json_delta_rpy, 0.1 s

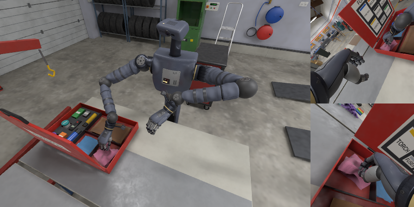R 564 -307 71, 9 -1 -100, 99 -14 9, 0, tips 17 43 122, 21 58 125, 4 57 125, -12 53 122, -27 55 110. L 479 4 318, 14 -11 -98, -77 62 -18, 39, tips 15 -20 124, 21 -74 125, 4 -74 126, -13 -74 122, -27 -77 109. Base. Camera 972 177 982, -70 -24 -67, -33 95 1

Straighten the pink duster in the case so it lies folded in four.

{"right": {"position": {"x": -1.9, "y": 0.5, "z": -2.7}, "rotation": {"roll": 0.0, "pitch": 0.3, "yaw": -0.6}}}
